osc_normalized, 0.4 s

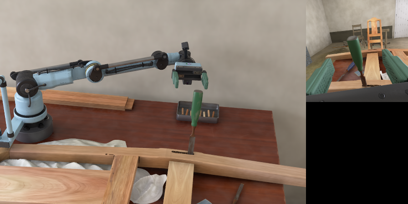R 599 -5 1068, 18 -98 3, -98 -17 6, 92. Camera 628 -1559 1947, -9 85 -53, 99 12 2

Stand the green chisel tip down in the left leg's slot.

done
